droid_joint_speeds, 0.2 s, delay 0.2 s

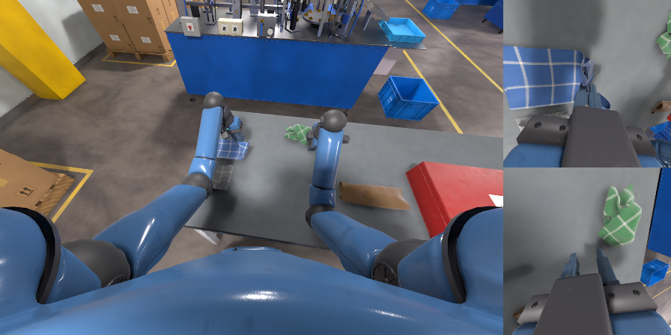R joints 6 23 110 0 -111 -89, 590 -272 893, 36 -4 -93, 92 -12 36, 35. L joints -8 39 76 23 -111 9, 634 56 872, -1 -37 -93, -14 -92 36, 6. Torso joints 570. Base. Head 0 58. Camera 99 0 1482, 53 0 -85, 0 -100 0

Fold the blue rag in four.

[0.00, 0.00, 0.00, 0.00, 0.00, 0.00, 0.62, 0.21, -0.02, -0.11, 0.33, 0.05, -0.16, 0.97, 0.000, 0.000, 0.000, 0.00, 0.00, 0.00]
